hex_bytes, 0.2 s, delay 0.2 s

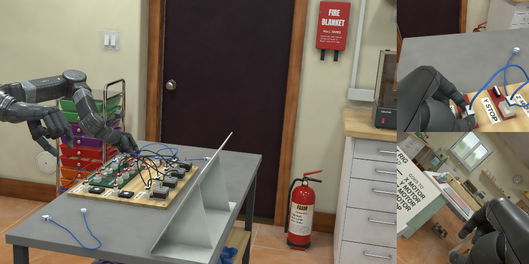R -292 347 1149, 53 84 -13, 85 -53 6, 10, tips 15 29 124, 15 65 125, 6 43 74, -10 40 66, -21 39 59. L -199 595 1905, 62 78 -8, -20 6 -98, 2, tips 16 -34 124, 16 -58 126, 7 -45 62, -10 -43 56, -22 -42 51. Base. Camera 1498, 1 25 97, 100 -5 0

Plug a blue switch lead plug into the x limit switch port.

802804805800800800E448008008008008008008008008008008008008008008008038057FA800800800FFF7FC8478207EE7B5826800800800800800800800800800800800800
